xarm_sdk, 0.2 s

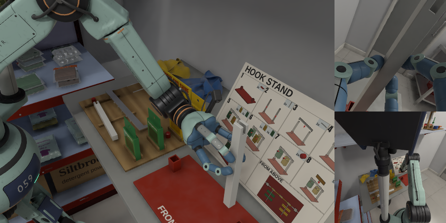R 640 -9 229, 73 -68 -6, -69 -73 0, 24, tips 0 -18 147, 17 13 147, -18 13 147. Base. Camera 641 -471 672, -23 78 -58, 97 25 -4
arm.set_servo_cartesian([640.3, -9.4, 229.5, -178.3, -86.8, -45.0])
arm.set_gripper_position(145)
arm.move_thumb(0.0, -17.6, 147.1)
arm.move_index(16.9, 12.7, 146.8)
arm.move_middle(-17.6, 12.6, 147.0)
base.move(0.0, 0.0, 0.0)

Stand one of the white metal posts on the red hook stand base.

arm.set_servo_cartesian([655.3, -23.7, 213.5, -166.3, -89.2, -56.6])
arm.set_gripper_position(58)
arm.move_thumb(0.0, 0.5, 137.7)
arm.move_index(11.9, 0.3, 142.6)
arm.move_middle(-12.1, 0.3, 142.6)
